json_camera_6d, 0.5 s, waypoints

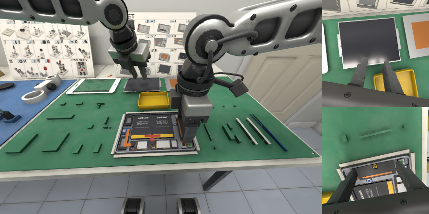R 66 52 305, 0 75 66, 5 66 -75, 80. L -81 -121 413, 12 41 90, 96 20 -22, 30. Base. Head 0 41. Camera 260, 0 -75 -66
{"right": {"position": [0.066, 0.052, 0.305], "rotation": [0.999, -0.027, 0.038, 0.046, 0.662, -0.748], "gripper": 0.080}, "left": {"position": [-0.081, -0.121, 0.413], "rotation": [0.269, -0.890, 0.369, 0.956, 0.198, -0.218], "gripper": 0.030}, "base": [0.000, 0.000, 0.000], "head": [0.000, 0.722]}

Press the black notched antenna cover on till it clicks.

{"right": {"position": [0.066, 0.048, 0.302], "rotation": [0.999, -0.033, 0.026, 0.041, 0.663, -0.748], "gripper": 0.080}, "left": {"position": [-0.081, -0.121, 0.412], "rotation": [0.269, -0.890, 0.369, 0.956, 0.198, -0.218], "gripper": 0.030}, "base": [0.000, 0.000, 0.000], "head": [0.000, 0.721]}
